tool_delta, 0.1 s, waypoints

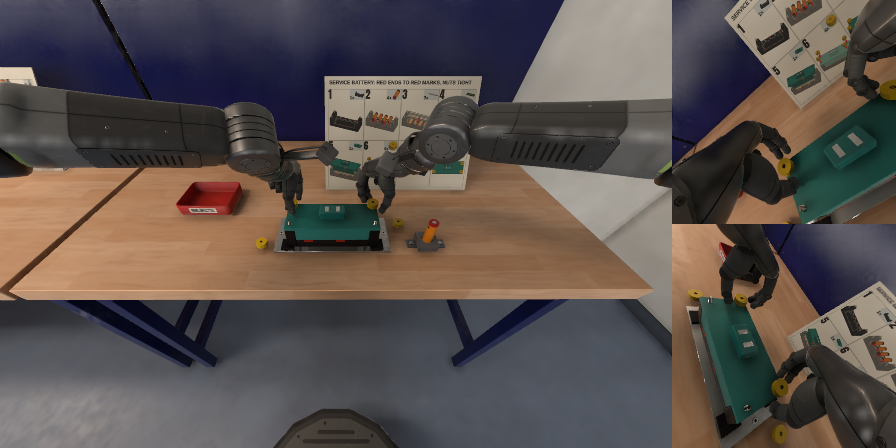R 88 330 396, 0 100 0, -60 0 80, 34, tips 15 23 125, 23 72 125, 6 71 126, -10 41 66, -22 40 59. L -98 330 396, -1 100 1, -3 1 -100, 34, tips 15 -22 125, 23 -72 125, 6 -72 125, -10 -40 66, -22 -40 59. Base. Head 0 36. Camera 413, 0 71 70, 100 0 0

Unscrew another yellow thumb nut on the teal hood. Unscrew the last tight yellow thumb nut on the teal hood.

R500500499500500559501t500500499i500500500m500500500r500500500l500500501 L498501499500501559499t500500500i500500500m501500500r500500500l500501501 B501501500 E503497
